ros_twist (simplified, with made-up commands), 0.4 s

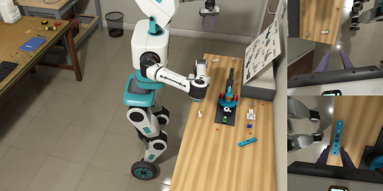R 341 -112 866, 0 0 -100, 99 -16 0, 44. L 401 419 1064, 0 0 -100, -98 -17 0, 44. Base. Camera 218 -1494 2110, -12 74 -67, 99 13 -4

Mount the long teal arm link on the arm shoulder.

right_twist: {linear: {x: 0.000, y: 0.001, z: -0.003}, angular: {x: 0.00, y: 0.00, z: 0.00}}
right_gripper: {position: 0.004}
left_twist: {linear: {x: 0.000, y: 0.000, z: 0.000}, angular: {x: 0.00, y: 0.00, z: 0.00}}
left_gripper: {position: 0.044}
cmd_vel: {linear: {x: 0.000, y: 0.000}, angular: {z: 0.000}}
